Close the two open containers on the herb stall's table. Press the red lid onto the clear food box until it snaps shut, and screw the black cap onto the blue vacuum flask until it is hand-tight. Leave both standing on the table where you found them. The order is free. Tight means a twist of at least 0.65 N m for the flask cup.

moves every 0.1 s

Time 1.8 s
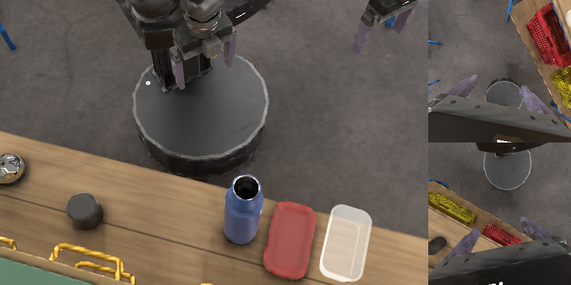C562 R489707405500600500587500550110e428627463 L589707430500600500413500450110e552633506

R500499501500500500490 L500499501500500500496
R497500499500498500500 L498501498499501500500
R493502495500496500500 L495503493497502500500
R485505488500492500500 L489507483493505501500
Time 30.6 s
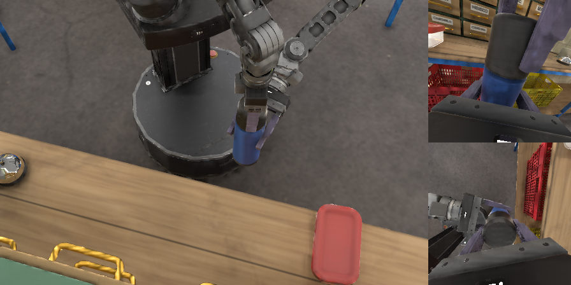C562 R517736397499600500493500400072e470633458 L513757390451531418414500551072e599715508

R499501500500523500500
R498501500500520500500
R499501500499518500500
R499501500499513500500 L501498501499496500500
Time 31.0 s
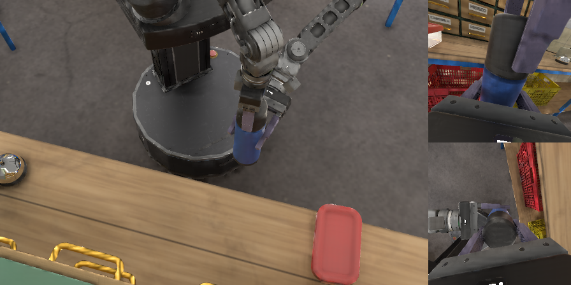C562 R517736397499600500471500404072e472634459 L513757390449531419415500553072e599714508

hold
hold
R499501500500505500518
hold
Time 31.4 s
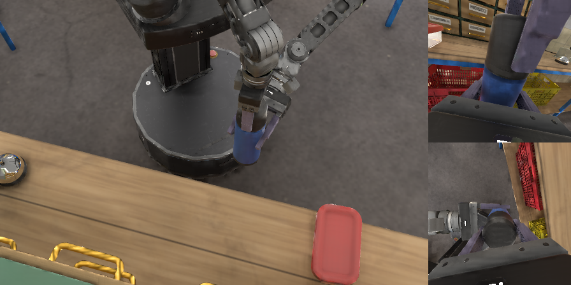C562 R517736397499600501470501405073e472634459 L513757390450530419415500553072e599715508

hold
hold
hold
hold
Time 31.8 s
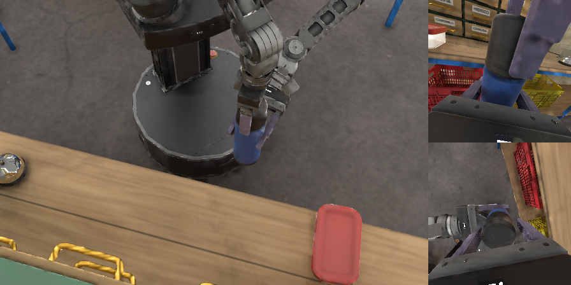C562 R517737396499600501466500406090e473634460 L513757390453530417413500550072e599716509

R499498501
R499495501
R499490501
R499480501
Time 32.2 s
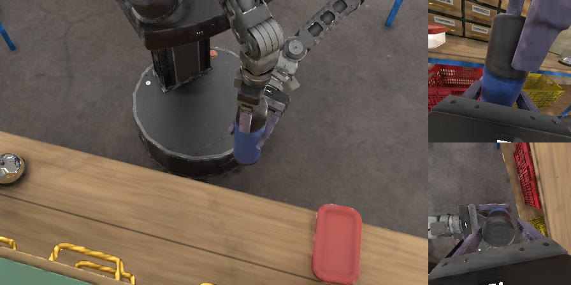C562 R517734397499600500466500406090e472633460 L513757390453530417413500550072e599716509

R499472500
R495469500
R490469499500502501520
R480476496500506501500
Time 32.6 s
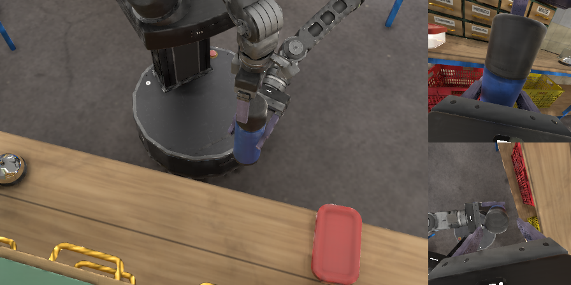C562 R514720396499600500464500407090e467631462 L513757390453530417413500550072e599716509

R468487494500508500500
R457496492500511500500
R450501489500513500500
R447504488500514500500
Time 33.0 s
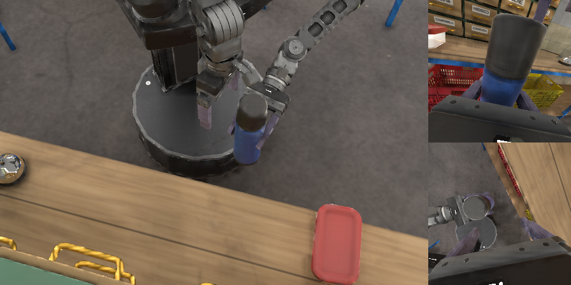C562 R494719391500600500448500415110e457628462 L513757390453530417413500550072e599716509

R446505489500514501500 L500498500
R447505489500514501500 L500496499
R449504489500513500500 L499492498
R453504491500512500500 L498483493e499488492
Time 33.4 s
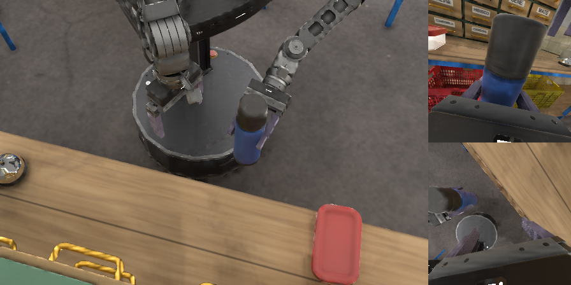C562 R472722386500600501431500427110e446627461 L513755389453530417413500550072e599715508

R459504492500511501500 L497472488500499500500
R471502495500507501500 L496462483
R482501497500504500500 L496453479500498500500
R492500499 L495450477
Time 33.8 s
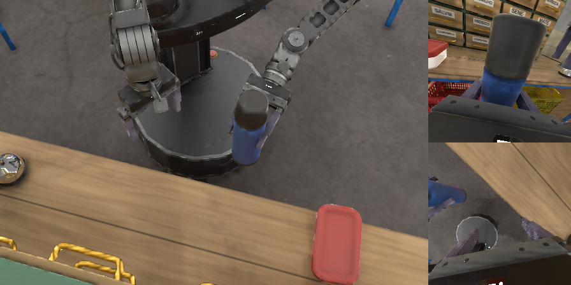C562 R460723383500600501424501435110e442627460 L511738380454530416412499548072e597700500

L495449476499498499500e486454482
R500499502499500501500 L496451475499498499500e483457484
R500499502 L495454474499498500500e480459485
L494463468499496500500e475469479
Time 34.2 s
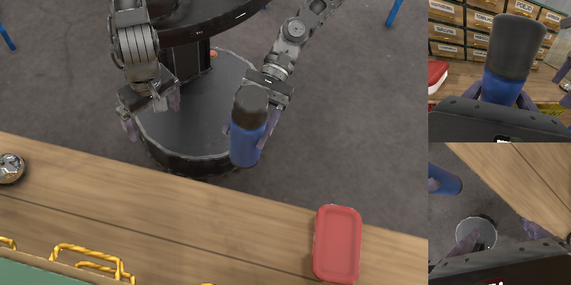C562 R460723383499600500424499435110e442627461 L509718368457530415411500545072e590680493

L494474461500493500500e471480474
L493485454500491500500e467493468
L493494450499490499500e463502464
L493499448499489499500e459508464
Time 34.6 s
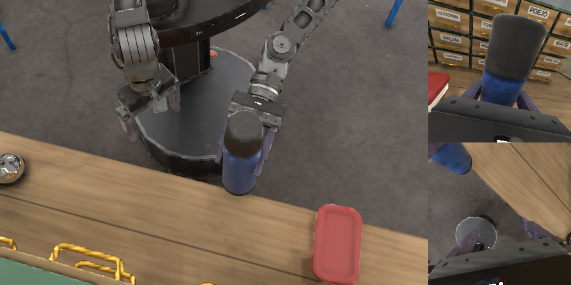C562 R460723383499600500424499435110e442627461 L506713346469530410406500533072e575675479

L494502449500489500500e456512466
L494507456500491500500
L495512465500493499500
L497517477500495499500
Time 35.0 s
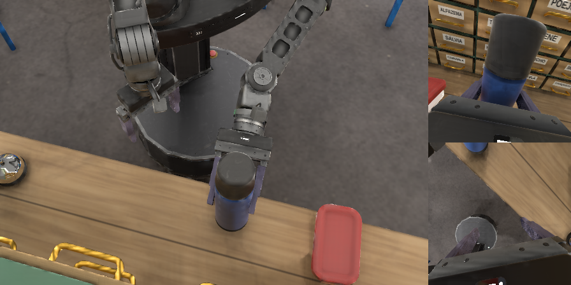C562 R460723383499600500424499435110e442627461 L503716327479530407402500522072e556681466

L499518488
L501515496
L502510500
L502506501
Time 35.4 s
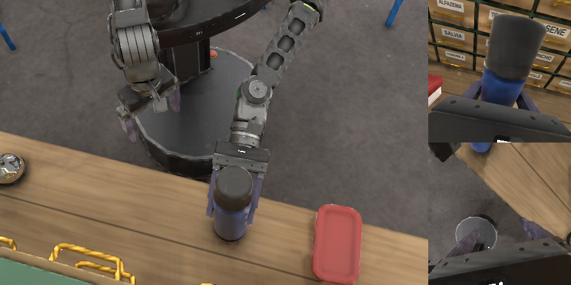C562 R460723383499600500424500435110e442627461 L503722325481530407402501520072e552686463

hold
L501501502
hold
L500499502
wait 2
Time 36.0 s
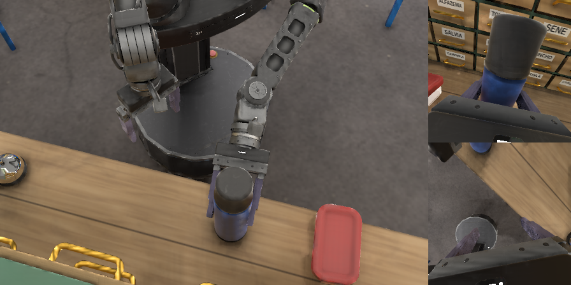C562 R460723383499600500424500435110e442627461 L503723325481530407402501520072e552687463

hold
R501498502
R502498502
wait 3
L500500502500500500526
hold
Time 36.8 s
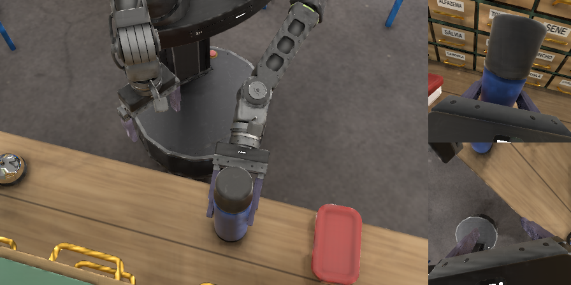C562 R461723383499600500424500435110e442627461 L503723325481530407402501520072e552687463

hold
hold
hold
hold
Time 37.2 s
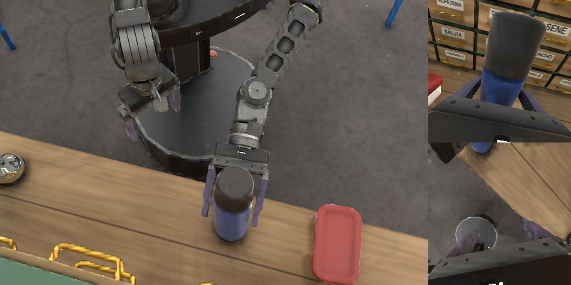C562 R461723383499600500424500435110e442627461 L502723325481530407402501520096e552687463

hold
hold
L501498503
L502497507
L503495513
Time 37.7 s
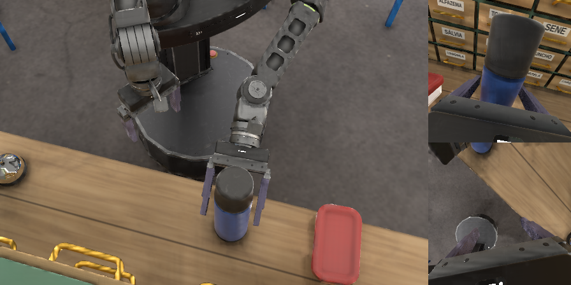C562 R461723383499600500424500435110e442627461 L503723326481530407402501520098e554686464

L505492519
L506490526e525493512
L507488532e529491516
L508485536500500500512e530487520
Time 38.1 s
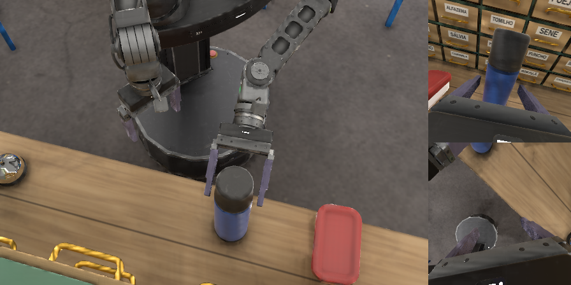C562 R461723383499600500424500435110e442627461 L505719336481530407402501520098e564683469

L508483539
L508483538
L508485535
L506488527
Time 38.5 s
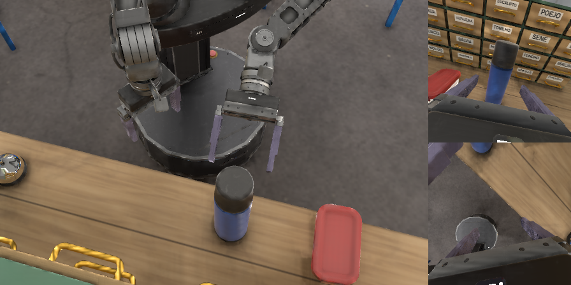C562 R461723383499600501424500435110e442627461 L509712353481530406402501520110e575675479

L503492518
L501495510
hold
hold
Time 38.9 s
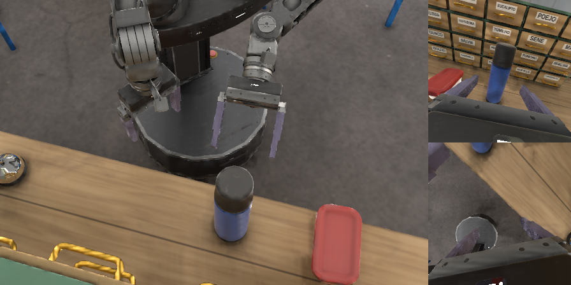C562 R461723383499600500424500435110e442627461 L509710357481530407402501520110e578672483

L500499501
hold
hold
hold
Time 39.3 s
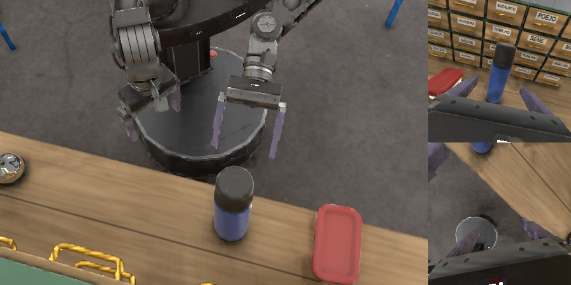C562 R461723383499600500424499435110e442627461 L509710357481530407402501520110e578672483

hold
hold
hold
hold
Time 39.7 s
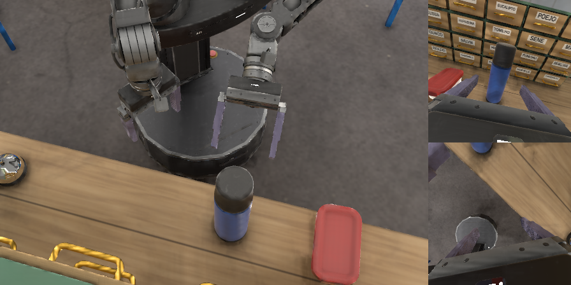C562 R461723383499600500424500435110e442627461 L509710357481530407402501520110e578672483

done
